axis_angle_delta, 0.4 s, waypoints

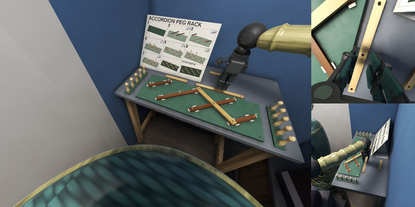R 691 -59 39, -1 0 -100, 100 7 -1, 27. Base. Camera 118 36 435, 56 30 -77, 47 -88 0

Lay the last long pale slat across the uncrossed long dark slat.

position: 0.0 0.2 -3.1; rotation: -0.19 -0.97 -0.13 0.5
base: 0.0 0.0 0.0
